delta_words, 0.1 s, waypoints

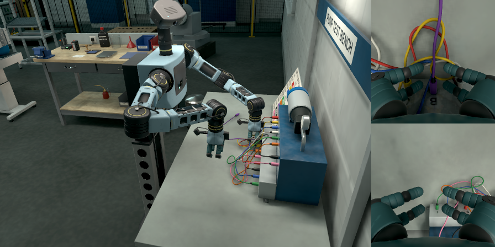R 82 732 981, 0 100 1, 26 -1 97, 29, tips 19 -23 109, 19 23 109, -19 23 109, -19 -23 109. L 312 883 1301, 0 100 0, 28 0 96, 30, tips 19 24 109, 19 -22 109, -19 -25 110, -19 25 110. Base. Camera 917, -3 50 87, 100 6 0

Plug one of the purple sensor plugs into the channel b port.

R right 0 tipaway 0t500499500i500500500m500500500r500499500 L left 54 up 56 away 23 tipaway 0 open 1t500501500i500500501m500501500r500498500 B501500500
